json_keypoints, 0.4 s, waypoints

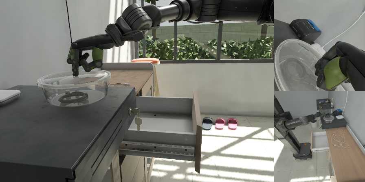R 654 184 304, 34 17 -92, 84 39 38, 0, tips 23 46 75, 20 56 111, 6 50 71, -12 47 64, -27 43 58. Camera 377 673 409, 23 -93 -29, -97 -22 -4
{"arm": {"points": [613.2, 162.9, 415.3, 645.6, 179.6, 300.5, 662.4, 187.4, 308.2], "thumb": [22.6, 45.9, 75.5], "index": [20.3, 56.4, 110.9], "middle": [6.3, 49.9, 70.7], "ring": [-12.2, 46.7, 63.7], "little": [-27.3, 43.5, 58.5]}}

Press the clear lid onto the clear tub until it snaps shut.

{"arm": {"points": [617.6, 165.5, 388.0, 646.3, 178.9, 271.8, 663.4, 186.9, 278.7], "thumb": [22.5, 46.1, 75.5], "index": [22.3, 46.4, 107.5], "middle": [6.4, 49.5, 71.4], "ring": [-12.1, 46.4, 64.4], "little": [-27.2, 43.1, 59.0]}}
